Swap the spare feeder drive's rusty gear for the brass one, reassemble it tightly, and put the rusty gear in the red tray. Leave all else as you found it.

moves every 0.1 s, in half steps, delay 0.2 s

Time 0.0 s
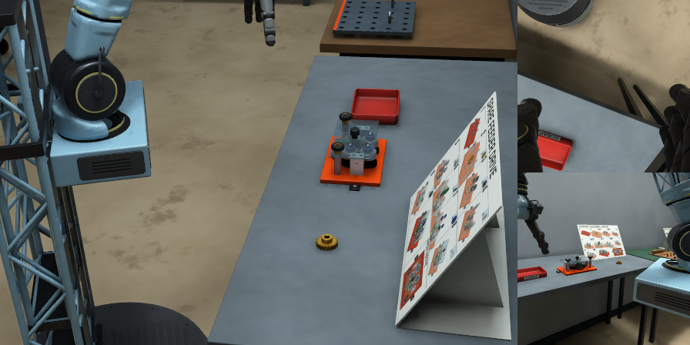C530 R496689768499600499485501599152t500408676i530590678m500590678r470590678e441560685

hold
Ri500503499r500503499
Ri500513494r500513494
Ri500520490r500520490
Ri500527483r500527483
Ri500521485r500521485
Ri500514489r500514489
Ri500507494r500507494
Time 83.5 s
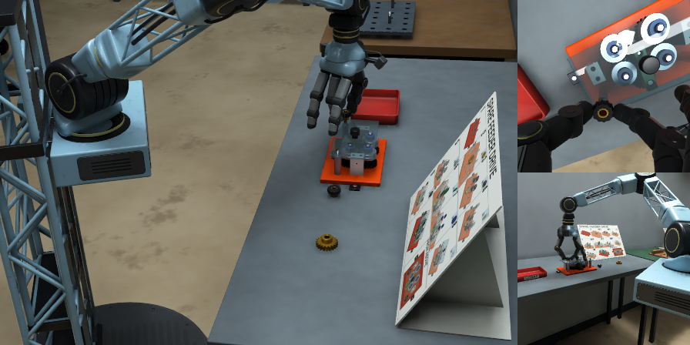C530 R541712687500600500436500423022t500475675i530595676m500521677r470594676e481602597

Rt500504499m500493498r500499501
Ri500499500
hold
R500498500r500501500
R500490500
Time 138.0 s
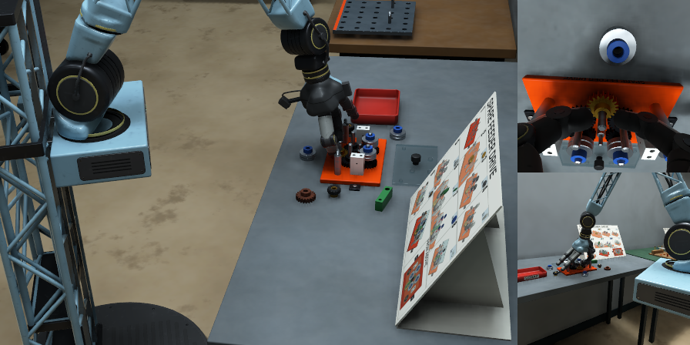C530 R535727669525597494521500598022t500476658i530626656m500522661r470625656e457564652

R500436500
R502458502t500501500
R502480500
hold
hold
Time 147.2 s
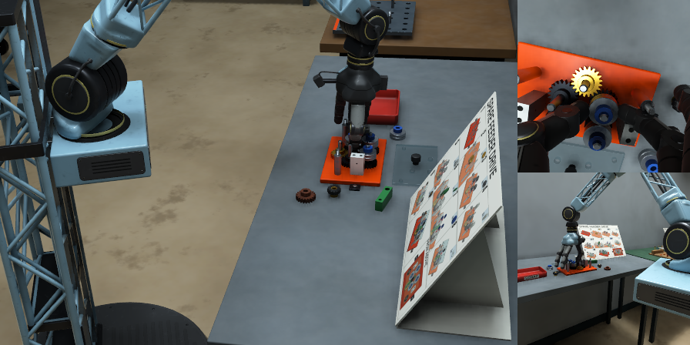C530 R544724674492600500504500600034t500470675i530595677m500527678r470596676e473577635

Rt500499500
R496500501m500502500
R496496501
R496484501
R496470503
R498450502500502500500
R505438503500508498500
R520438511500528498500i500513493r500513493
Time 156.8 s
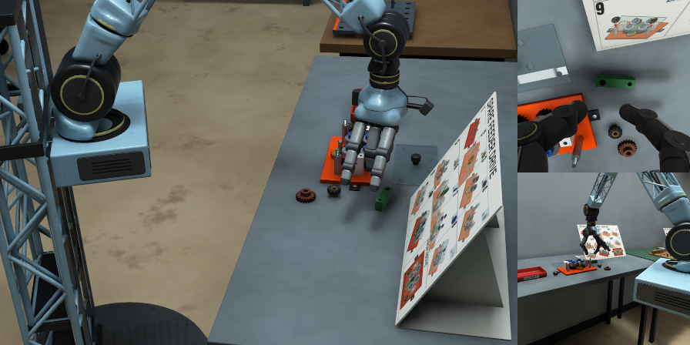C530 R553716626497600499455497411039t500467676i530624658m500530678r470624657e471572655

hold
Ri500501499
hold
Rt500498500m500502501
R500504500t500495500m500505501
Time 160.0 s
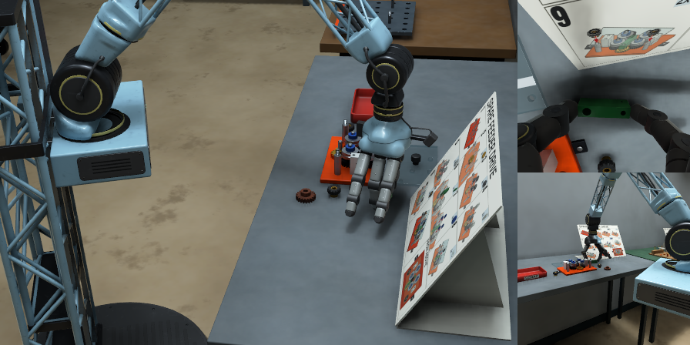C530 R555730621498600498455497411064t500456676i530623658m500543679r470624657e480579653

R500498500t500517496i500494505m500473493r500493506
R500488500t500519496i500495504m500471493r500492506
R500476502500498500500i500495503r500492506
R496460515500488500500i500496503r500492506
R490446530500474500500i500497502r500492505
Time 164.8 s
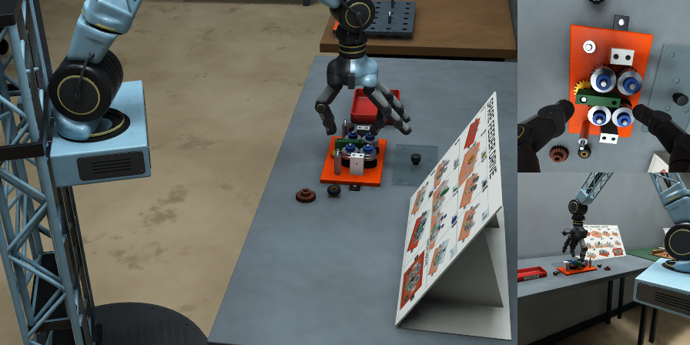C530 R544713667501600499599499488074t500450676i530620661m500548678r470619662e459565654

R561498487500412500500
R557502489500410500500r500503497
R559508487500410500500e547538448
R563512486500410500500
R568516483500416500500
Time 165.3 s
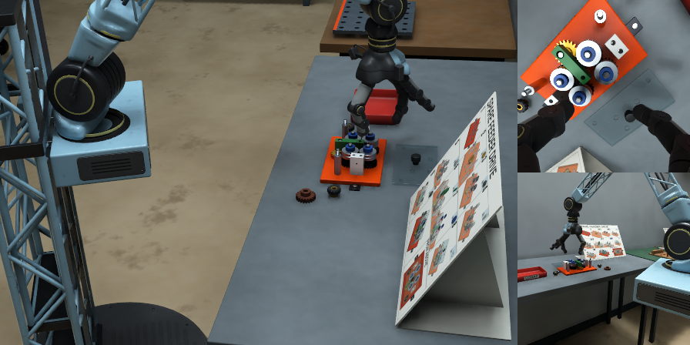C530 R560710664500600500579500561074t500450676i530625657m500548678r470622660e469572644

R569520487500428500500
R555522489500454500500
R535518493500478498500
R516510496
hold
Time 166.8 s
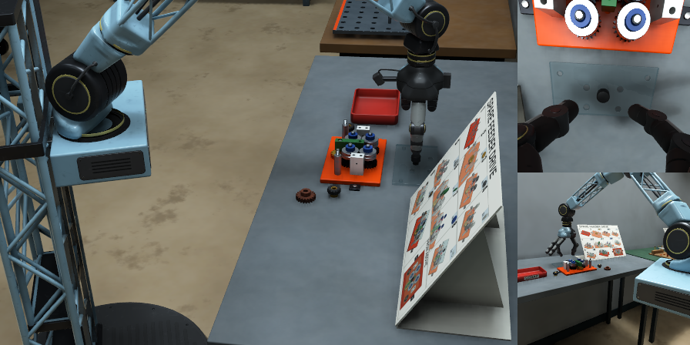C530 R579718660500600500520500598060t500457676i530625657m500540678r470624657e485587632

R498512500t500501500i500499500m500499500r500501500
R500514500t500502500i500500499m500499500
R500512500t500504499i500500501m500495499r500499501
R500512502t500511497i500497503m500485496r500495504
R500514502t500502500i500501500m500499500r500500499
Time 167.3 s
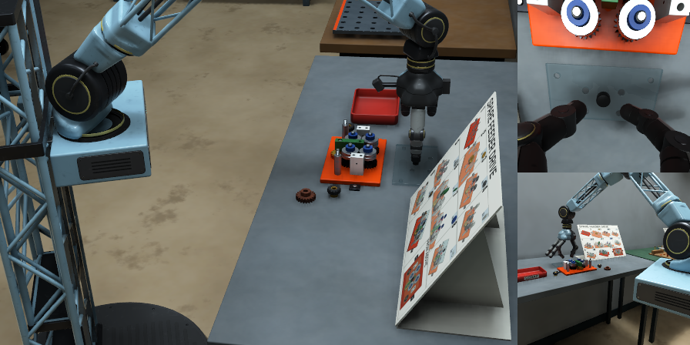C530 R578721660500600500520500598042t500466676i530623658m500531678r470625656e486589632

R500522500t500504499i500499501m500495499r500502498
R500528500t500497501i500502498m500506502r500503497
R500526500i500501499
R498520500t500497501m500505502r500503497
Rr500503497
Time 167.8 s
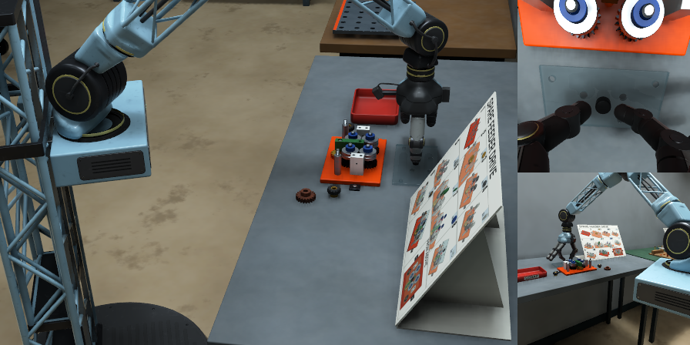C530 R578727660500600500520500598028t500472675i530623658m500524676r470619662e488591632

R500502500
hold
hold
Rt500501501m500498500r500509492
Rt500504501m500494500
Rt500508500m500491500
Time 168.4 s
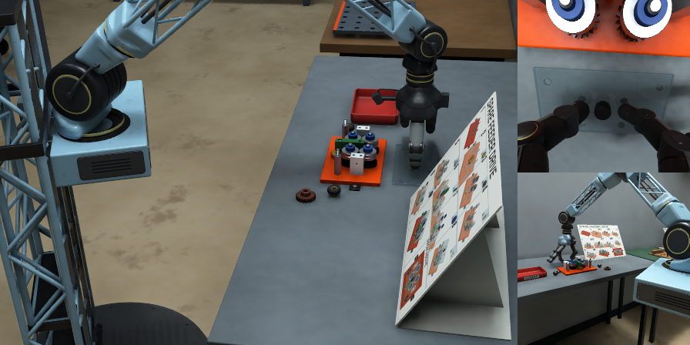C530 R578730660500600500520500598036t500469676i530625657m500529678r470615665e489592632

Rt500511500m500489500
Rt500506500m500494500
Rt500502500m500494500
Rt500511495i500497503m500482492r500503497
Rt500523490i500493506m500465482r500499500
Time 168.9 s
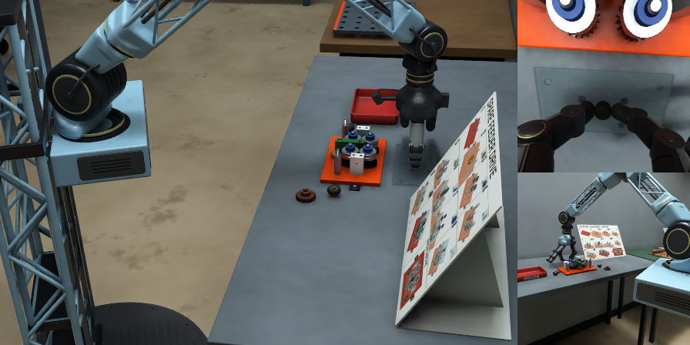C530 R578730660500600500520500598019t500477677i530625657m500519679r470620661e489592632

Rt500531484i500493506m500456472r500496503
R500488500i500492506r500495504
R498474500t500531484i500492506m500455472r500496503
R490450502i500492506m500454471r500497502
R479430505i500492505
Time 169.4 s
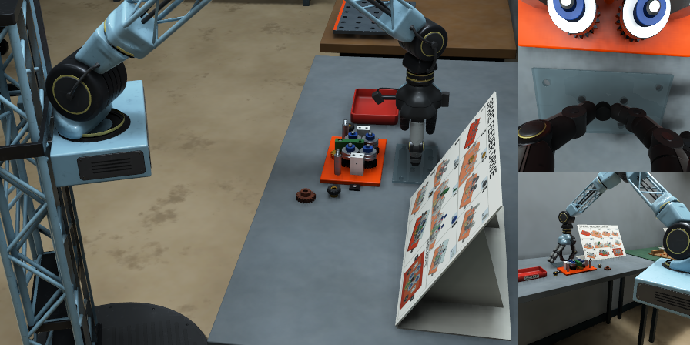C530 R578729660500600500520500598014t500479675i530618663m500517678r470612667e489592632

R455422511i500492505r500499500
R431430515i500492505
R416448517500502502500i500492505
R408462520e431446509
R404478523e433452510
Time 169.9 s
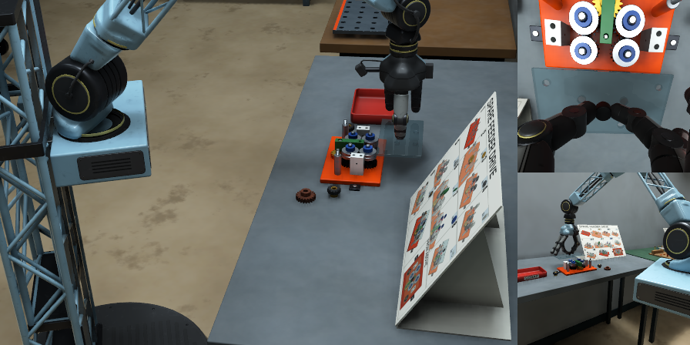C530 R567711662500600500520500598014t500480675i530604672m500517678r470603673e477579634

R408490520e439460513
R432502517e461474512
R459508508e481488507
R482506503e494496501
hold
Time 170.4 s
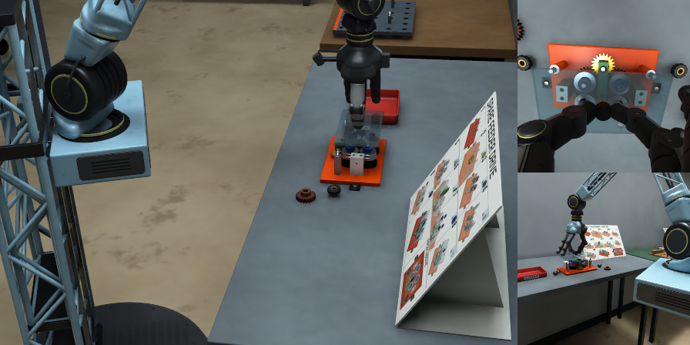C530 R546708667500600500521500598014t500480675i530600675m500517678r470602674e460567637

hold
hold
R498508498501500504500
R497514496
R499520496501500504500
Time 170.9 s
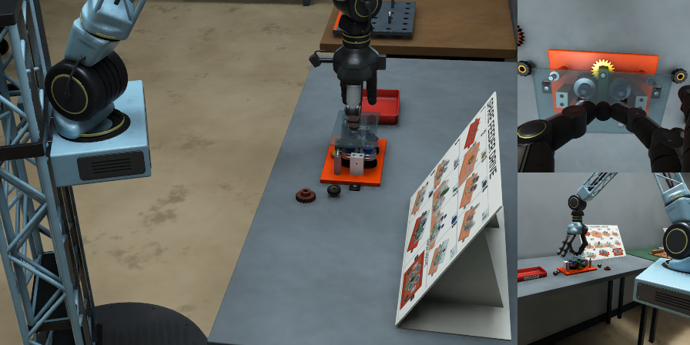C530 R544709667499600500521500598014t500480675i530599675m500517678r470602674e459567637

R500518498
R500520500
R498518500
R498510500
hold
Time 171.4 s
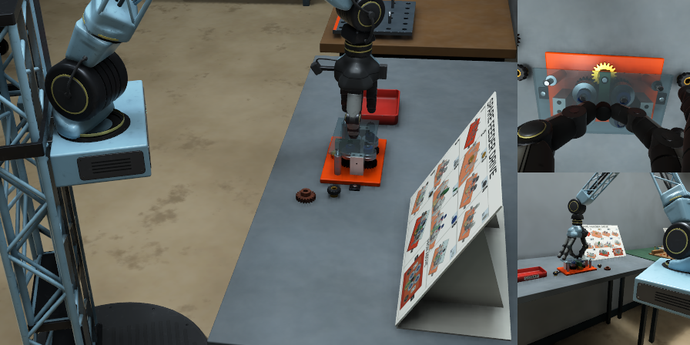C530 R544714667496600501521500598014t500480675i530599675m500517678r470602674e463569636

R500500500
hold
Rt500524489m500463480r500505497
Rt500508497m500486495r500502499
Rt500499500m500499500r500500501
Rm500501500
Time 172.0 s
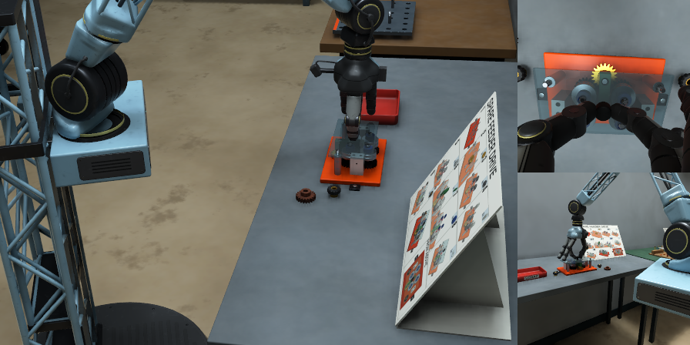C530 R544715667497600501521500598014t500480675i530599675m500517678r470602674e464570636

R500500500500502500500r500499500
Rt500500499r500498501
R500500500500500500500t500497500i500505497m500503500r500502499
R500498500t500492500i500511493m500508500r500509494
R500492500t500488500i500514491m500513499r500515490
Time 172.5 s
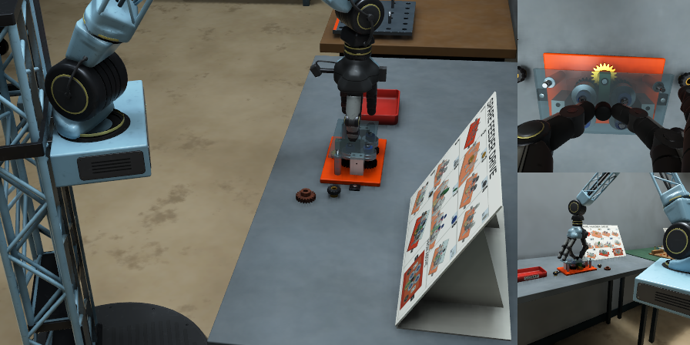C530 R544715667497600501522500598019t500477675i530600675m500519678r470601674e464570636

R500478500t500492501i500515490m500509500r500517488
R500466502500498500500t500496500i500514490r500512490
R500456516500486500500i500510492m500501500r500509493
R502452536500470500500i500505495
R502466562500440498500i500503497r500504497
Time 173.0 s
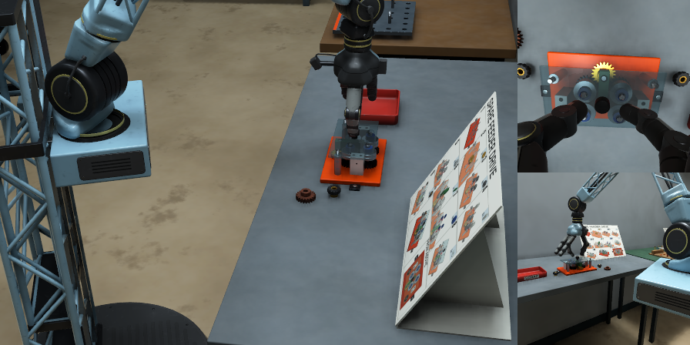C530 R544709667497600501520500598040t500467676i530620661m500531678r470619662e461568636

R502486581500410498500i500503497
R503504583500394500500i500503497r500501499
R502514579500388500500e542530481
R501524575502388498500e549538476
R501532573502390498500i500503497r500502498
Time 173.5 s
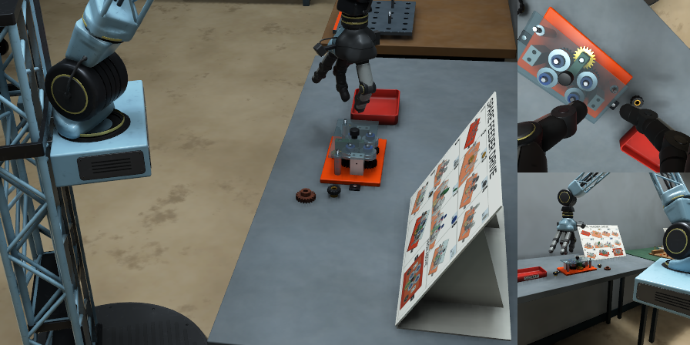C530 R544704685498600499449499586041t500467675i530620661m500531678r470624658e463569637

R501544571502400500500i500503497
R502554562502418500500i500503497
R502552540502450500500i500503497
R499540520502478500500i500503497
R499520506502494498500
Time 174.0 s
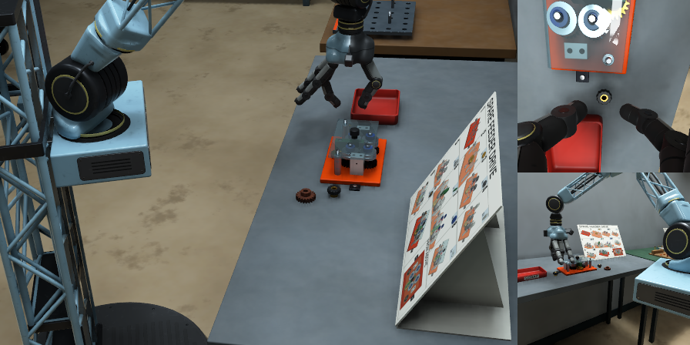C530 R545715703498600499401499515041t500467675i530618663m500531678r470622659e478581633

R500506500
hold
Ri500506495
R500502500
R498516500
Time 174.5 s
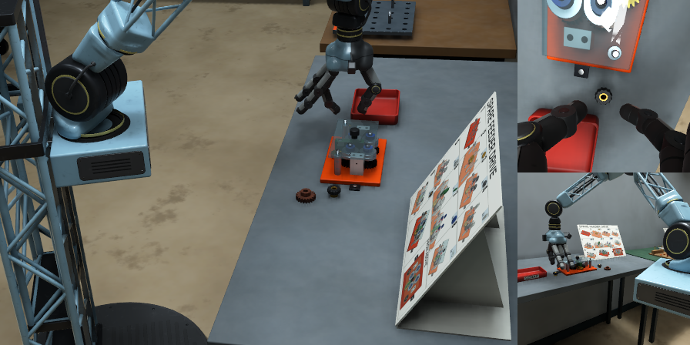C530 R545719705499600500400499509041t500467675i530616665m500531678r470622659e482584634

R498534500i500505496
R498546500i500505496
R498548500i500505496
R498538500i500504496
R500524500
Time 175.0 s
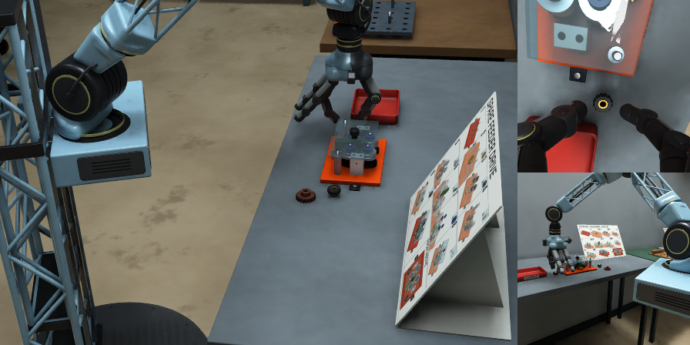C530 R544727705499600500400499509041t500467675i530621660m500531678r470622659e484586635

R500510500500500500500
hold
R500500500
hold
Rt500501500m500499500r500502498
Rt500504500m500495500
Rt500508500m500492500
Rt500510500m500490500
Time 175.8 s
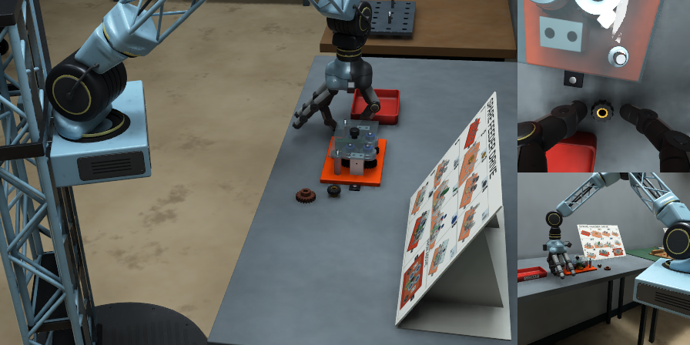C530 R544731705499600500400499509040t500467675i530624657m500531678r470622659e487589635

Rt500501500m500497500
Rt500508498i500496504m500486496r500501499
Rt500516494i500493506m500474489r500497502
Rt500523491i500493506m500467484r500494505
R500498500i500492506r500493505
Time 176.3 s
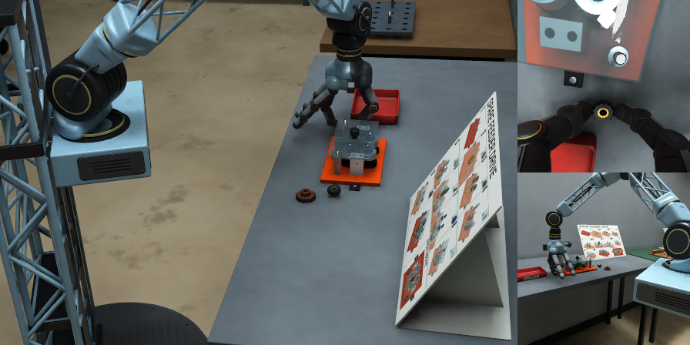C530 R544731705499600500400499509025t500474675i530624657m500522678r470621660e487589635

R500490500t500523491i500492506m500468485r500495504
R500476498500498500500i500492506r500496503
R499452492500486500500i500492505m500467484r500499501
R495434483500470500500i500492505
R493428469500448500500i500492505r500499500
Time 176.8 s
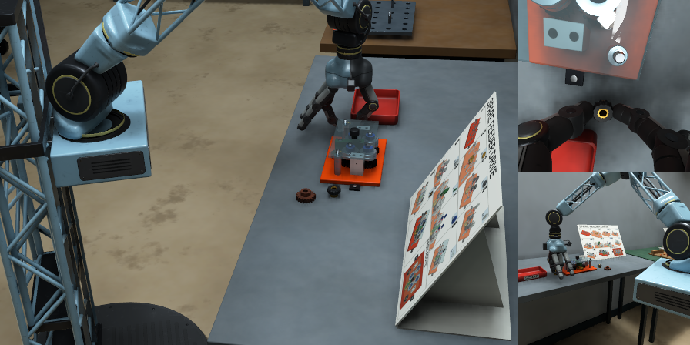C530 R544730705499600500400499509021t500476675i530613666m500520677r470609669e486588635

R489430457500432500500i500492504e463488431
R488436447500428502500r500498501e462494425
R487444439500434502500i500496502r500494503e459494429
R488460445500454502500i500496502e465494445
R490480459500476502500i500496502r500494503e476496465
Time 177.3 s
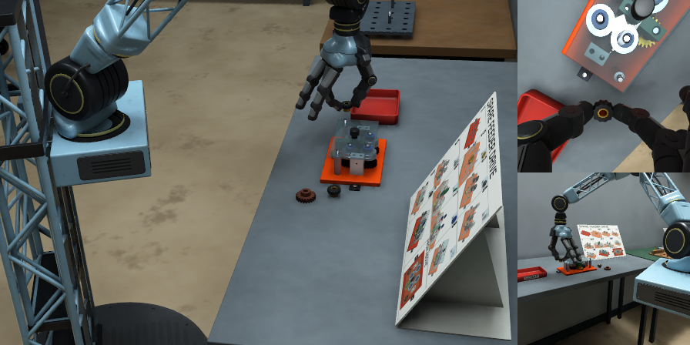C530 R543713697500600500405500468021t500476675i530600674m500520677r470607670e476583621

R494496477r500494503e489500483
Re497502494
hold
Ri500499500r500497501
hold
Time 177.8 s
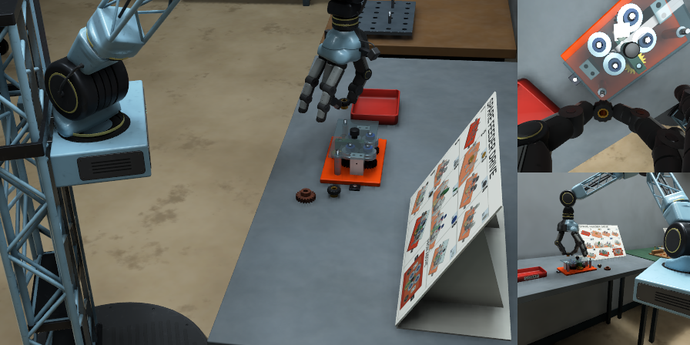C530 R540706687499600500419499442021t500476675i530595676m500520677r470598675e470582613

R502508500500496500500
R504522499500490500500
R504530499500488500500e522526484
R502530498500490498500e526538472
R502526498500494498500e522534474
R500520498e516520487
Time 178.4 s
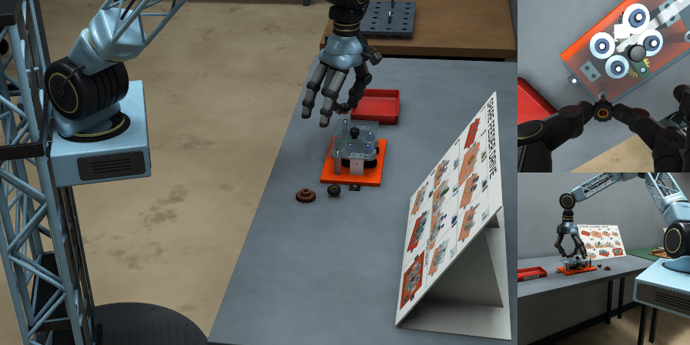C530 R541710687498600500422499437021t500476675i530594676m500520677r470595676e473585611

R498512502e508508499
hold
hold
R500502500
hold
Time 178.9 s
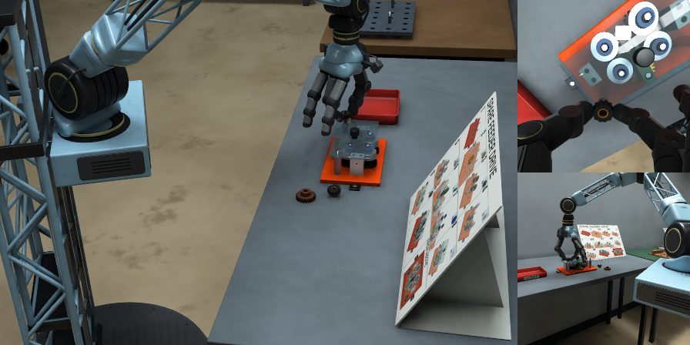C530 R541714687499600500424499435021t500476675i530594676m500520677r470595676e477590608

R500502500500510500500t500520492m500471487r500499500
R500502500500526500500t500518494m500473489
R500500500500552500500t500517494m500475490
R500500500500578500500t500516495m500477491
R500502500500592500500t500515495m500478491
R500502500500596500500t500514495m500479492
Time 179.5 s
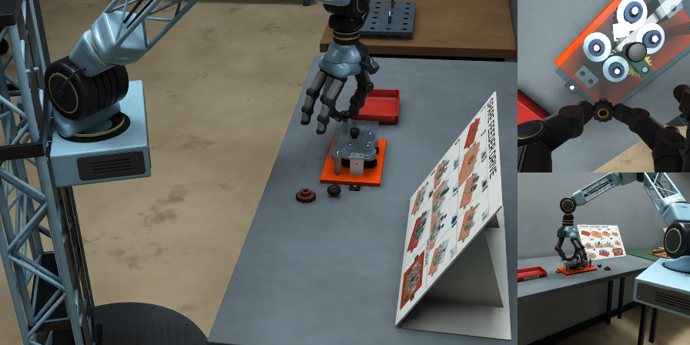C530 R541714687499600500413499451022t500476675i530594676m500521677r470594676e475587611

R500502500500598500500t500513495m500480492
R500502500500598500500
R500500500498596500500t500513496m500480493
R500502500498596500500m500480492e487476547
R502502500500596498500
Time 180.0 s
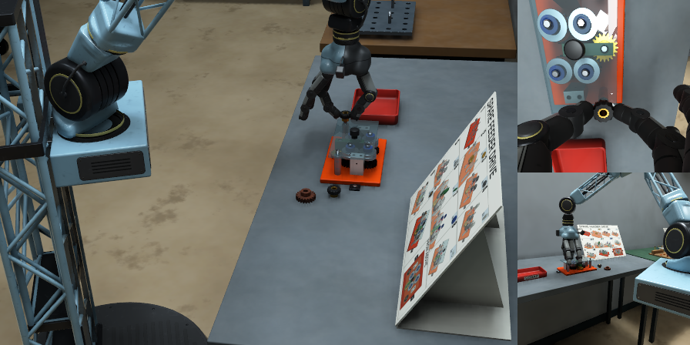C530 R541714687499600500404499529022t500476675i530594676m500521677r470594676e470578624

R502500500500596498500
R502502500500596500500
R502502500500596500500
R502500500500596500500t500512496m500481493
R502502500500596500500
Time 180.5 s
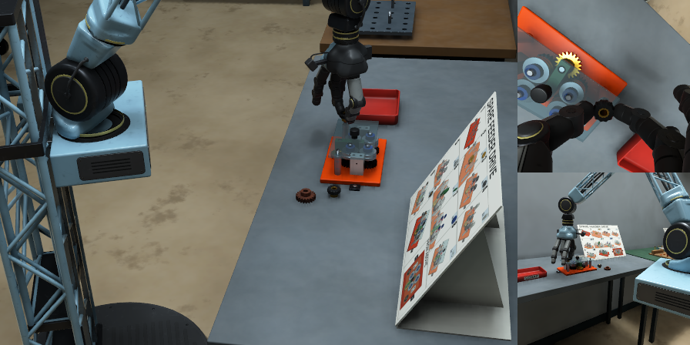C530 R541714687499600500471500596022t500476675i530594676m500521677r470594676e467572637

R502502500500596500500
R502502500498596500500e493492533
R504502497498596500500
R504502497500596500500
R502502498500596500500
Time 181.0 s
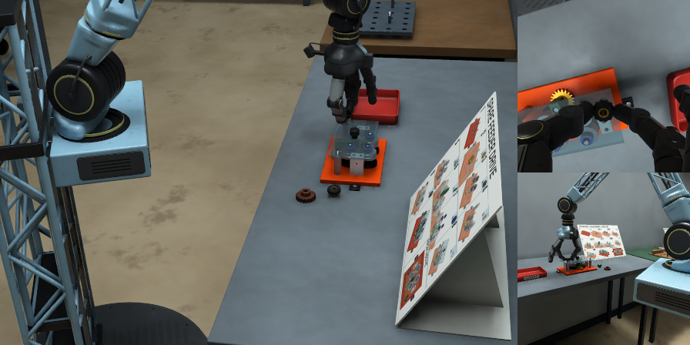C530 R541714687499600500557501582022t500476675i530594676m500521677r470594676e464568647

R502502498500596500500
R501502496500596500500
R501502496498594500500
R501502496498596500500
R501502496500596498500
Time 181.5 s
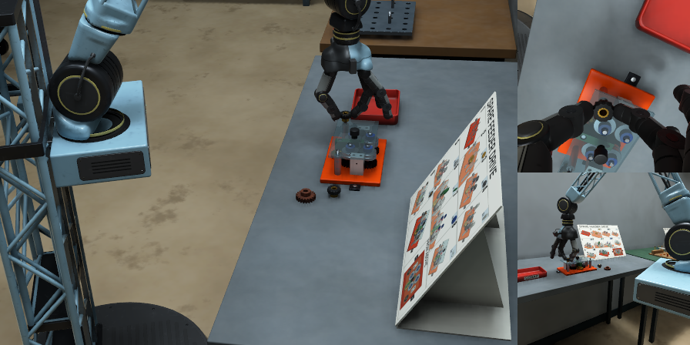C530 R541714687499600500599501515022t500476675i530594676m500521677r470594676e461566657

R499502496500596498500
R499502496500596500500
R499502496500596500500
R499502496500596500500e498500525
R497502496498594500500
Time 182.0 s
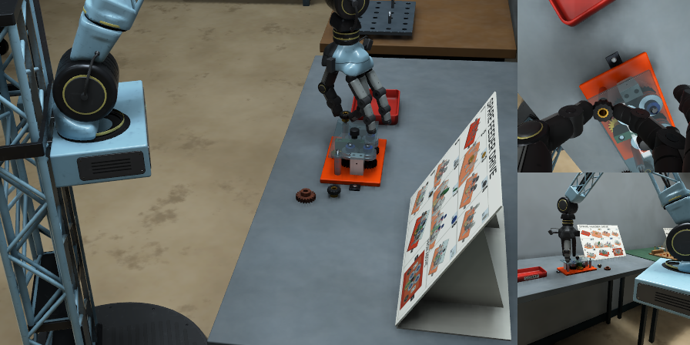C530 R541714687500600500567500426022t500475676i530594676m500521677r470594676e459565666

R497502496498592502500m500483494
R498502498500594500500
R498502498500596500500
R498502498500596500500
R498502498498596500500t500513496m500484495
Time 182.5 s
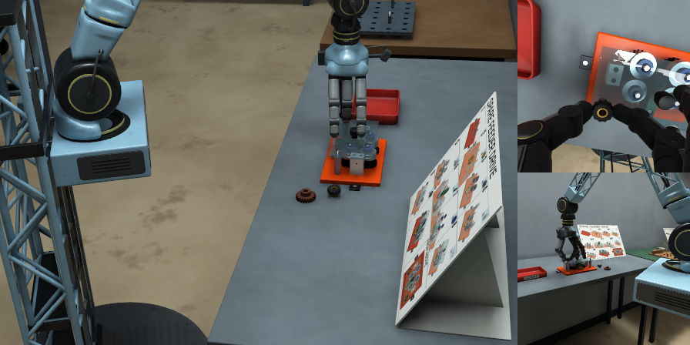C530 R541714686499600500485500401022t500475676i530595676m500520677r470594676e458565673

R498502498498596500500
R498502498500594500500e498504527
R500502498500594500500t500511496m500486495
R500502498500568500500t500510497m500488496
R500502500498530500500m500489496
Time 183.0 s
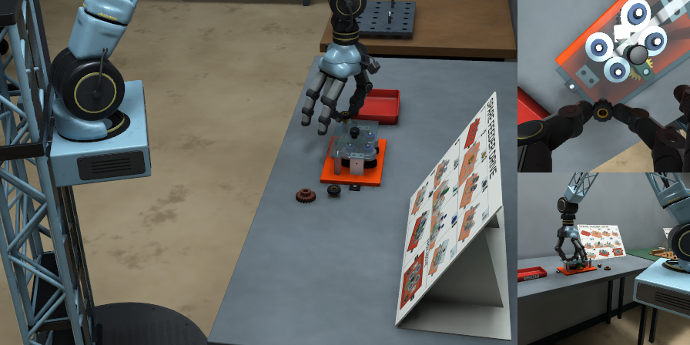C530 R541714686500600500414500450022t500475676i530595676m500521678r470594676e456566682

Rt500509497
Rm500488496
Rm500489496
Rt500504499m500495499
R500502500500498500500t500499500m500500501
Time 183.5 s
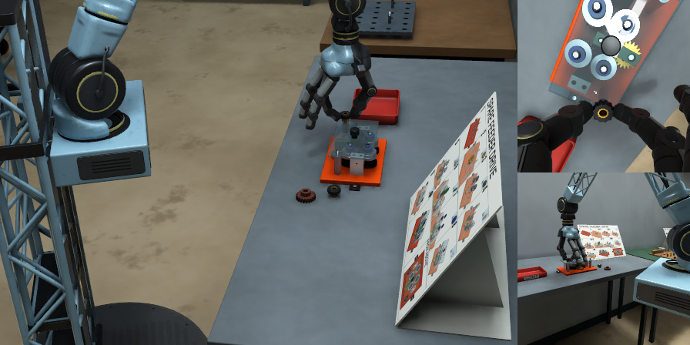C530 R541714687499600499402499479023t500475676i530595676m500521678r470594676e456566685

R500502500500494500500m500501500e499504508
R500502498500488500500t500499500e500504512
R500502500500470500500t500499500m500501499
R500500500500450500500t500498500i500502499m500502500r500502499
R500500498500428500500t500495500m500505500
R500500500500414502500t500495500m500504500
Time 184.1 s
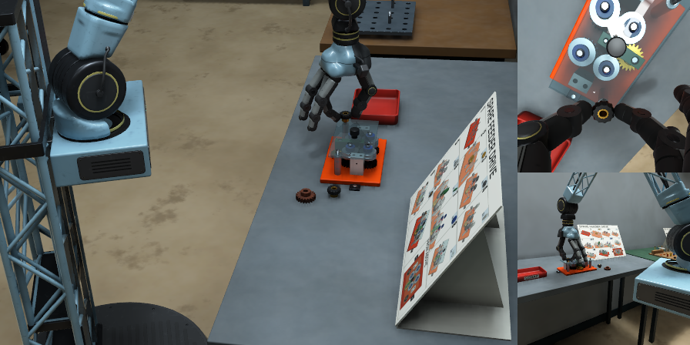C530 R541714687499600499405499467027t500473676i530595676m500523678r470594676e456567686

R500500500500408502500t500497500i500503499r500503499
R502500500502406500500t500499500i500514492r500515492
R500498500502404500500t500501500i500520488m500501500r500520488
R500498498500406500500i500519488r500519488
R502500500500406500500i500515490r500514490
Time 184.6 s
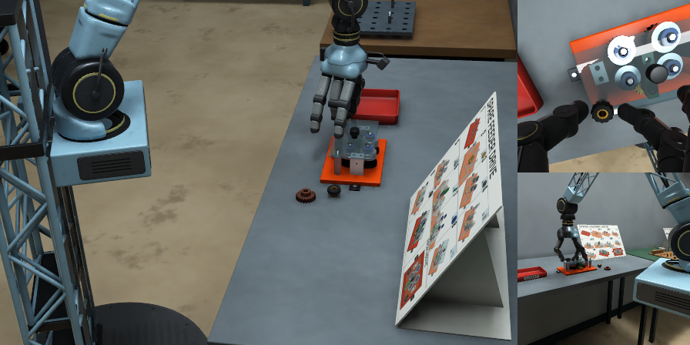C530 R541714686499600499456499410036t500469676i530600673m500528678r470601673e457566679

R500500500500406500500i500509493r500509493
R500500500502406500500
R500500500502406502500i500503498r500503497
R500500500500406502500i500503497
R500500500500406500500i500502498
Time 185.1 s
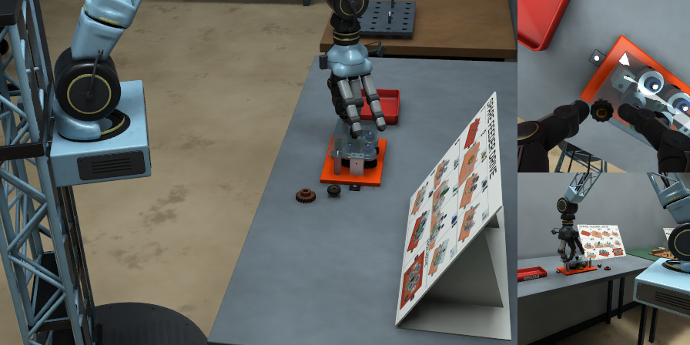C530 R541714686500600500541500409036t500469676i530622660m500528678r470623659e458565671

R500500502500406500500
R500500500500406500500
R500500500500406500500e508504462
R500498500500406500500
R500500500500406502500
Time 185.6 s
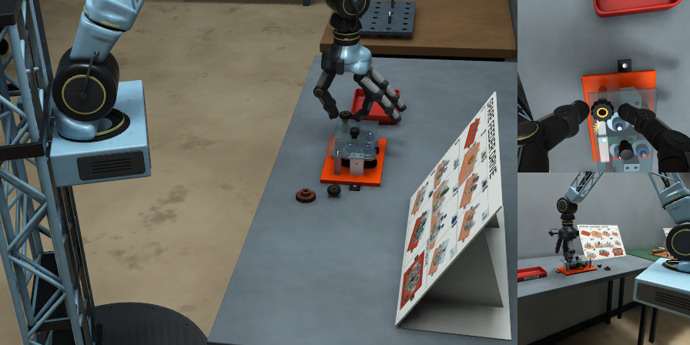C530 R541714687499600499597500475036t500469676i530625657m500528678r470624657e460566663

R500500502500406502500
R500500500500406500500
R500500498502406500500
R498502500500406502500
R500500500500406502500
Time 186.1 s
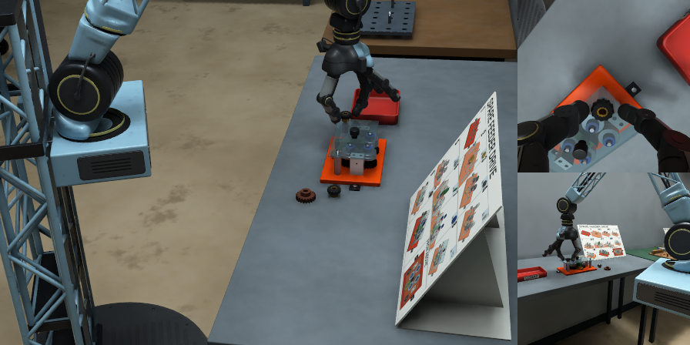C530 R541714687499600499586501551036t500469676i530625657m500528678r470624657e462567654

R500500500500406500500
R500500500500406500500
R498500500500404500500e511514454
R500500500500402500500
R500500498500402500500
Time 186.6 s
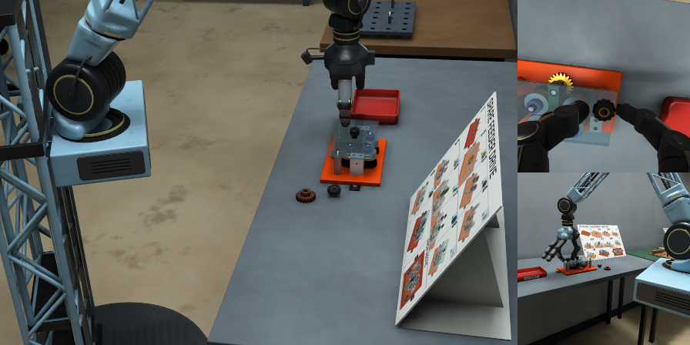C530 R541714687499600499505501600036t500469676i530625657m500528678r470624657e465569645

R500500500500402502500
R498500500500402502500
R500500498502404500500
R500500500502408500500
R500502500500414500500e517528451
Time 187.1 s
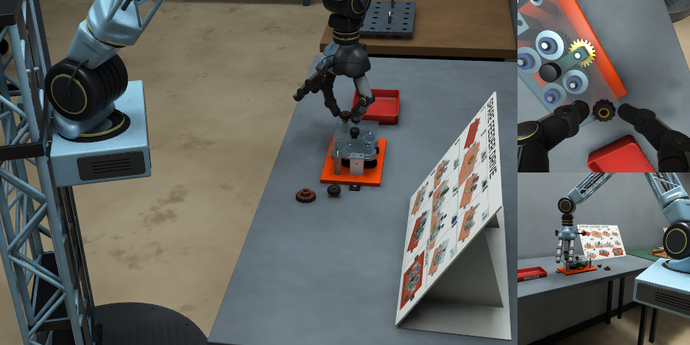C530 R541714687499600499424500565036t500469676i530625657m500528678r470624657e468574632

R500502500500414500500e521536442
R500500498500410500500
R500500498500408500500
R500500500500408500500
R500502500500412500500
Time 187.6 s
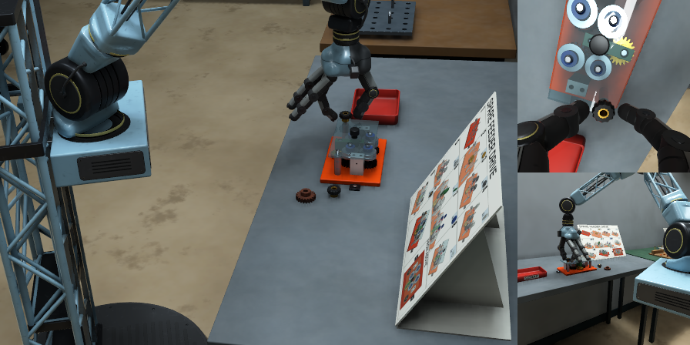C530 R541714687499600500400499494036t500469676i530625657m500528678r470624657e473581618

R500500498500442500500
R500500502500478500500
hold
hold
Rt500501500m500499500
